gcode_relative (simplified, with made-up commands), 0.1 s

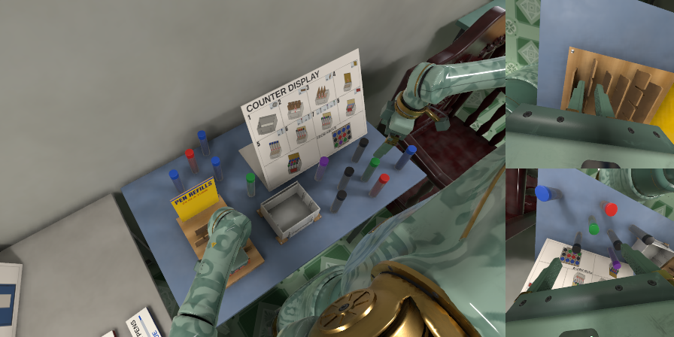R 329 -243 204, 11 8 -99, -56 83 0, 110. L 324 276 58, 0 14 -99, 100 0 0, 20. Base. Camera 103 323 893, 43 -27 -86, -56 -83 -2

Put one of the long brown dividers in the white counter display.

T2 G91 G1 X-0.7 Y0.5 Z-0.7 A0.0 B0.0 C0.0 S0.0
